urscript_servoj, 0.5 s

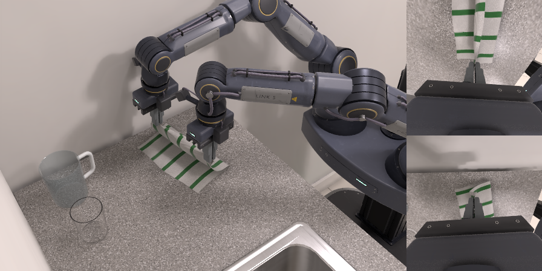R joints 1 41 1 53 -30 86 88, 599 -320 992, 1 -15 -99, -100 -7 0, 2. L joints -35 66 10 34 -25 91 -39, 564 -127 991, 5 -3 -100, -98 -17 -5, 3. Torso joints 449. Camera 987 526 1797, -39 -62 -69, -82 57 -5
servoj([0.0188, 0.7187, 0.0193, 0.9278, -0.5151, 1.4937, 1.5374]) # right
rq_move(250) # right
servoj([-0.6053, 1.1439, 0.1800, 0.5874, -0.4446, 1.5857, -0.6887]) # left
rq_move(249) # left
set_torso([0.449])

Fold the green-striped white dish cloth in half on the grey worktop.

servoj([0.0192, 0.7243, 0.0187, 0.9223, -0.5159, 1.4887, 1.5368]) # right
rq_move(255) # right
servoj([-0.6047, 1.1469, 0.1786, 0.5831, -0.4464, 1.5824, -0.6910]) # left
rq_move(243) # left
